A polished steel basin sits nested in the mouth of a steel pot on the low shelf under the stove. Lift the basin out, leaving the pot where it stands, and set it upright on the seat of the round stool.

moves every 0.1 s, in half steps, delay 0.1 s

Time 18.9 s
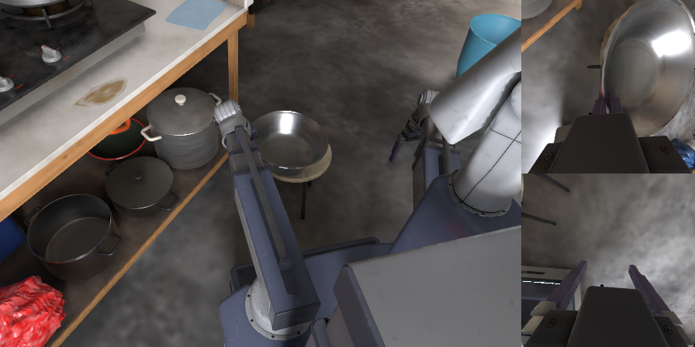C551 R629743469500600500597500524080e623680445 L506737465535591523585459534007e490680426

L530494545
L525494537502500499500
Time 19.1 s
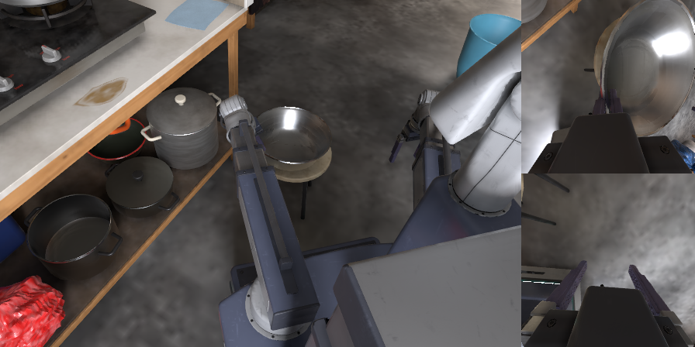C551 R629743469500600500597500524080e623680445 L509737471535591523585459534007e493680431

L522494529
L515494521
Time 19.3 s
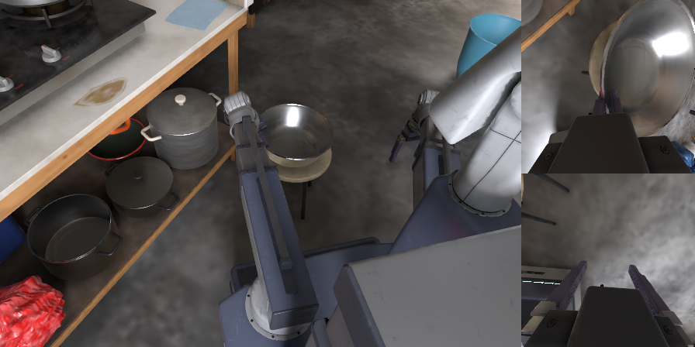C551 R629743469500600500597500524080e623680445 L512737474535591523585459534007e495680435

L509494513501500497500
L504494507
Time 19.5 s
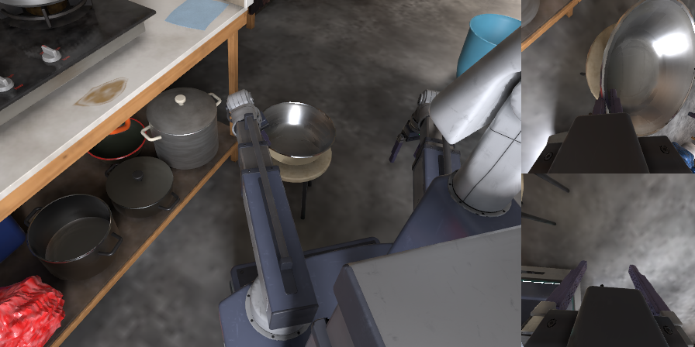C551 R629743469500600500597500524080e623680445 L513737476535591523585459534007e496680437

L501494502502500495500
L500494500
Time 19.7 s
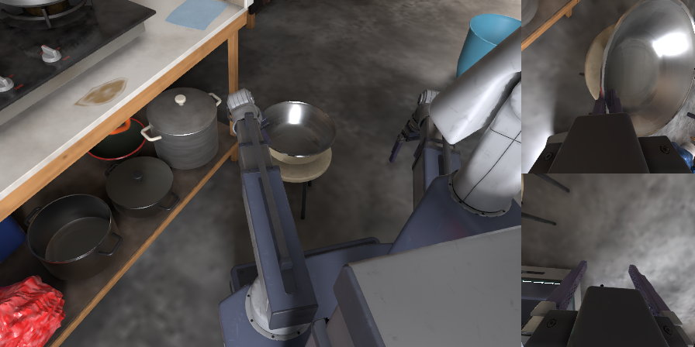C551 R629743469500600500597500524080e623680445 L514737477535591523584459534007e496680438

hold
hold
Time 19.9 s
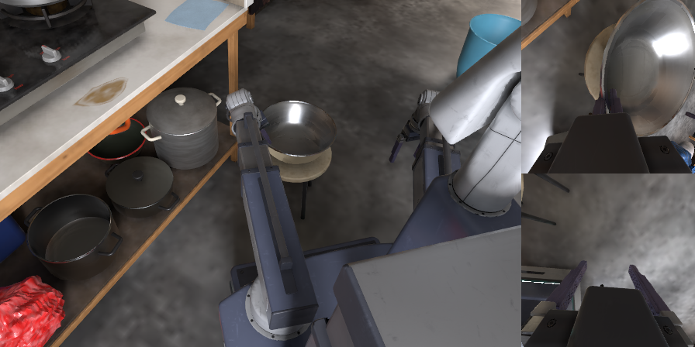C551 R629743469500600500597500524080e623680445 L514737477536590523584458534007e496680438

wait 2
R500508500e500510500 L500506500e498510501
R500522500e500524500 L500522500e498524501
R500536500e500536500 L500534500e498536501
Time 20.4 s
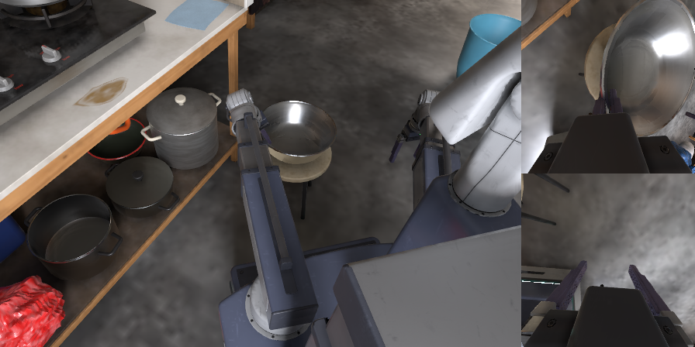C551 R629743469500600500597500524080e623681445 L514737477536590523584458534007e496681438

R500532500e500534500 L500532500e498534501
R500518500 L500516500
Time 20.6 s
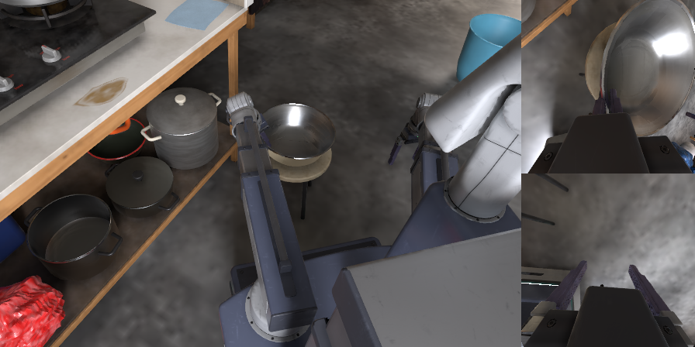C551 R629747469500600500597500524080e623684445 L514741477536590523584458534007e496684438

hold
hold
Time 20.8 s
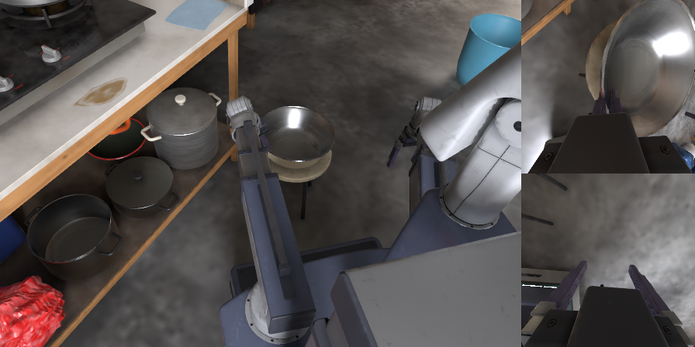C551 R629750469500600500597500524080e623687445 L514743477536590523584458534007e496687437

L500498500498500501540
L500500500498500501540
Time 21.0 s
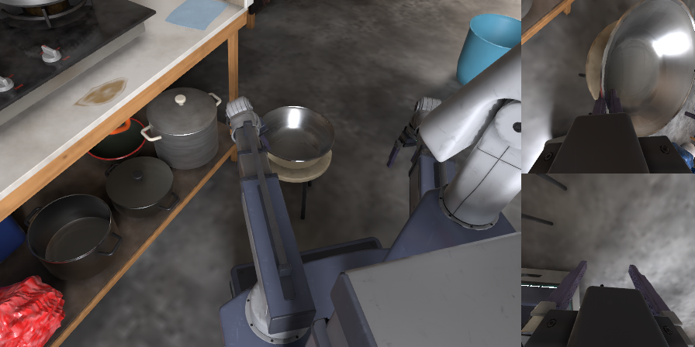C551 R629750469500600500597500524080e623687445 L514744477536590524584457534007e496687437

L500500500500500500540
L502498499500500500540
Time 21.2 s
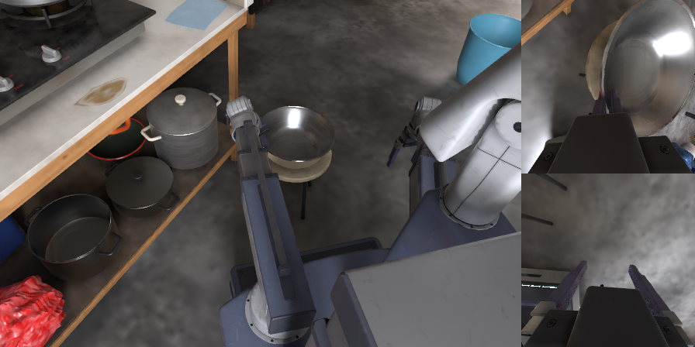C551 R629750469500600500597500524080e623687445 L514744477536590523584458534007e496687438

L500498500500500500540
L500500500500500500540
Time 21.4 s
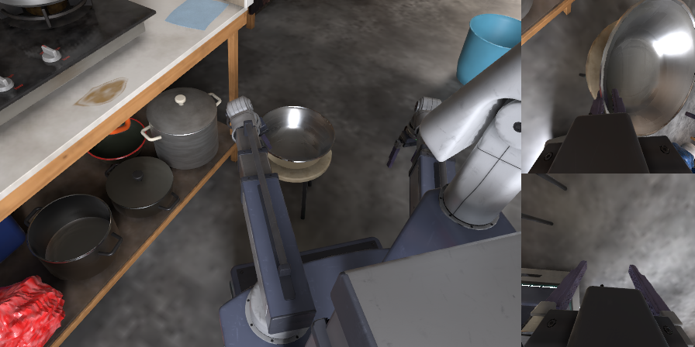C551 R629750469500600500597500524080e623687445 L514744477536590523584458534018e496687438

L500500500500500500540
L500498500500500500540
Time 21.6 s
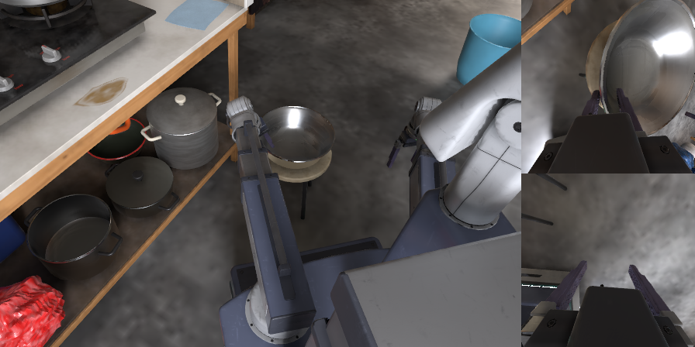C551 R629750469500600500597500524080e623687445 L514744477536590523584458534036e496687438

L500498500500500500535
hold
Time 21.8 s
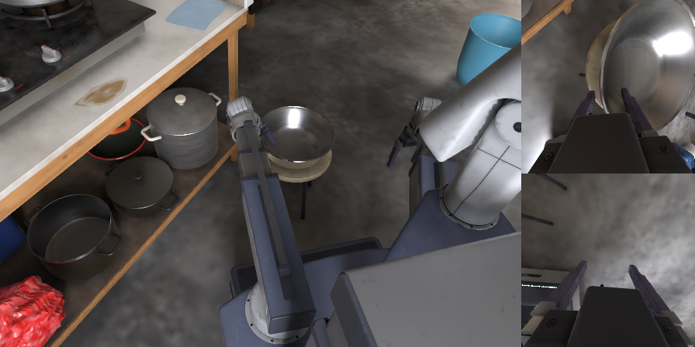C551 R629750469500600500597500524080e623687445 L514744477536590523584458534054e496687438

hold
hold
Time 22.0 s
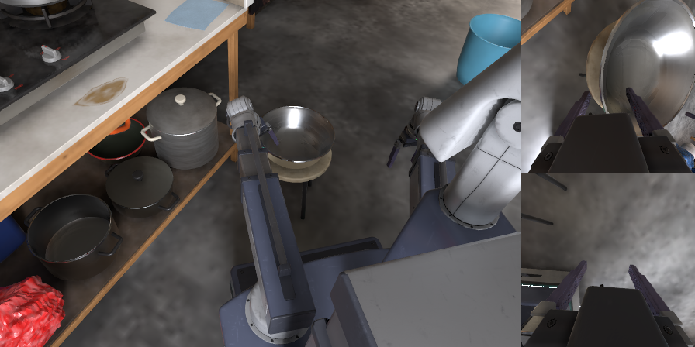C551 R629750469500600500597500524080e623687445 L514744477536590523584458534072e496687438

hold
hold
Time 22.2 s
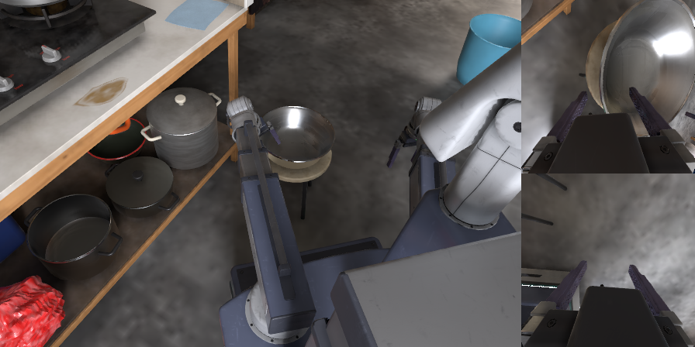C551 R629750469500600500597500524080e623687445 L514744477536590523584458534080e496687438

R499496498 L499496498
R499488498e500490500 L499488498e498490501
R500476500e500478500 L500476500e498478501
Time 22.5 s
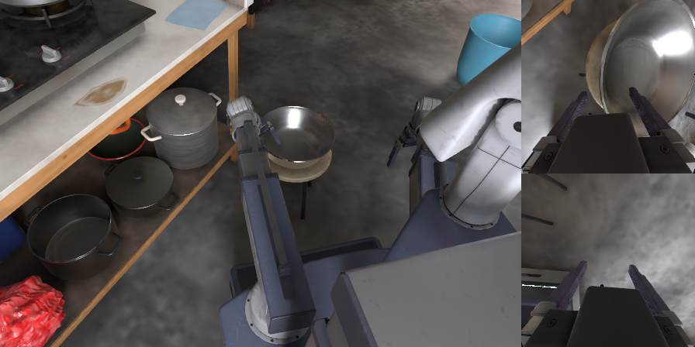C551 R629749469500600500597500524080e623687445 L514743477536590523584458534080e496687438

R500462500e500464500 L500462500e499464503
R500448500e500456500 L500448500e496456500
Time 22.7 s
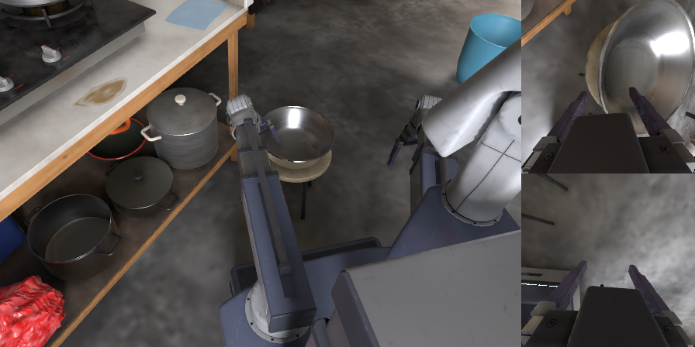C551 R629747469500600500597500524080e623685445 L514741477536590523584458534080e496685438

R500438500e500452500 L500438500e494452496
R500436500e500452500 L500438500e495452498
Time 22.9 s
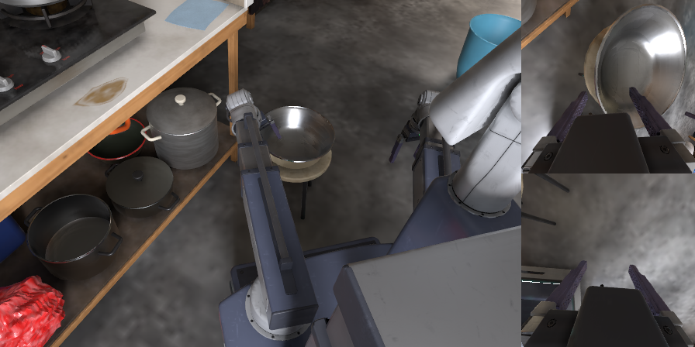C551 R629742469500600500597500524080e623681445 L514736477536590524584457534080e496681437

R500436500e500452500 L500440500e496452500
R500438500e500452500 L500442500e498452501
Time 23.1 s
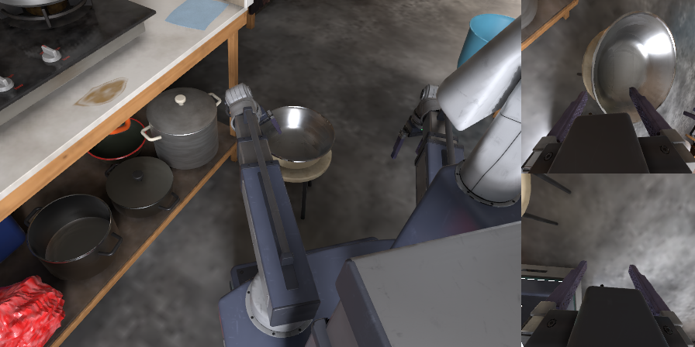C551 R629737469500600500597500524080e623676445 L514731477537590524583456534080e495676437

R500438500e500452500 L498442501e498452501
R500436500e500452500 L500440500e497452499
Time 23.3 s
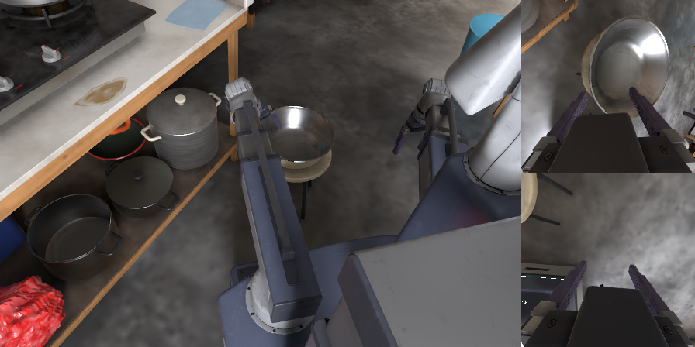C551 R629732469500600500597500524080e623671445 L514726477537590524583456534080e495671437

R500436500e500452500 L499440498e497452499
R500438500e500452500 L499442498e498452501
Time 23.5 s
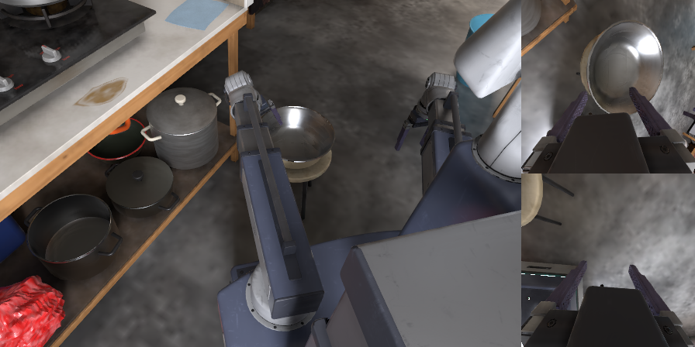C551 R629727469500600500597500524080e623666445 L514720477537590524583456534080e495666437

R500436500e500452500 L500442500e498452501
R499436498e500452500 L500440500e498452501
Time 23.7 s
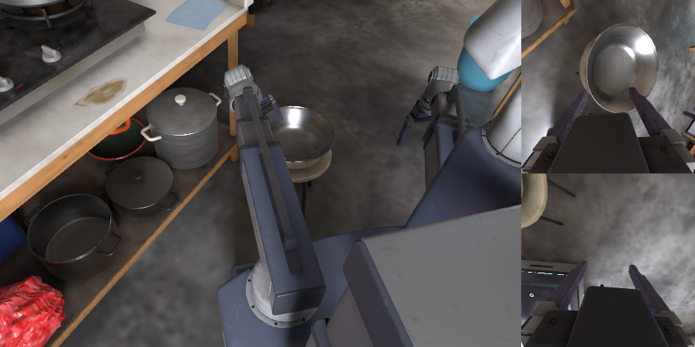C551 R629722469500600500597500524080e623661445 L514716477537590524583456534080e495661437

R499442498e500452500 L500446500e501452502
R500454500e500454500 L500458500e505454506
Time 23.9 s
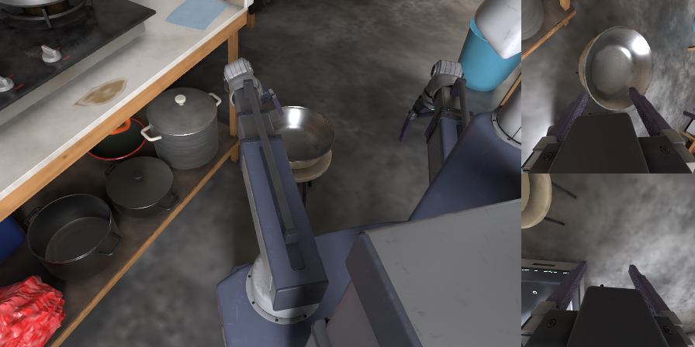C551 R629717469500600500597500524080e623656445 L514710477537590524583456534080e495656437

R500470500 L500474500
hold
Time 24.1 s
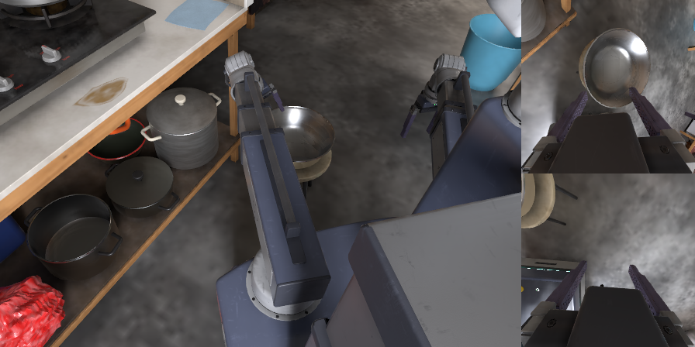C551 R629713469500600500597500524080e623651445 L514707477536590523584458534080e496651437

hold
hold
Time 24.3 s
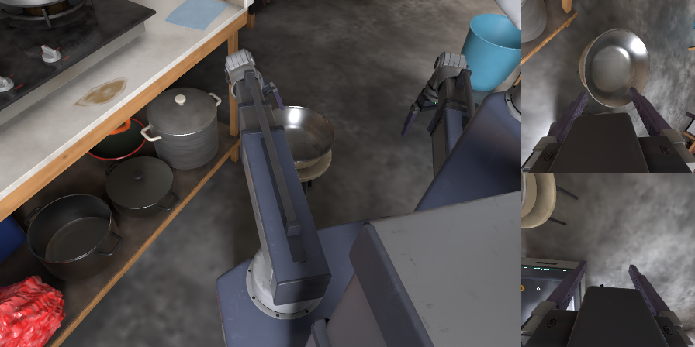C551 R629712469500600500597500524080e623649445 L514706477536590523584458534080e496649438

L500498500
hold
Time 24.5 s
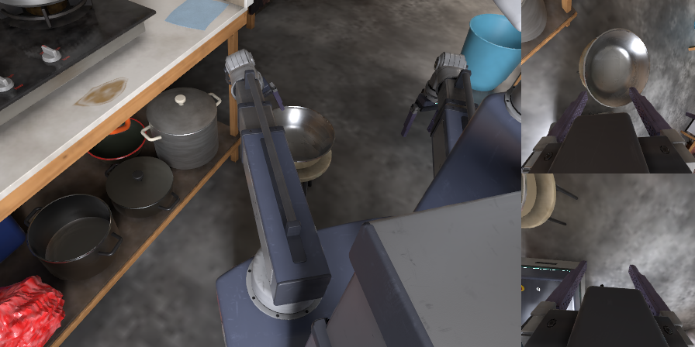C551 R629712469500600500597500524080e623650445 L514706477536590523584458534080e496650438

hold
hold
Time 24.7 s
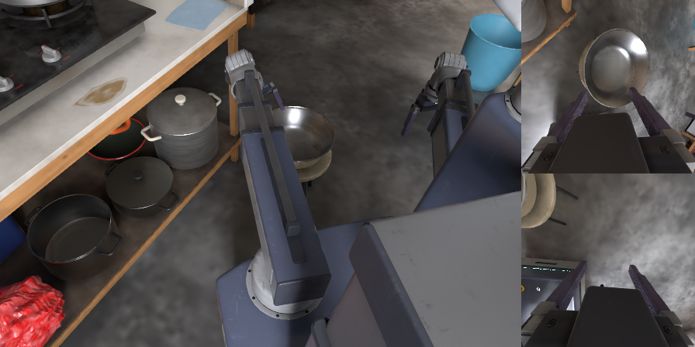C551 R629712469500600500597500524080e623650445 L514706477536590523584458534080e496650438

hold
hold
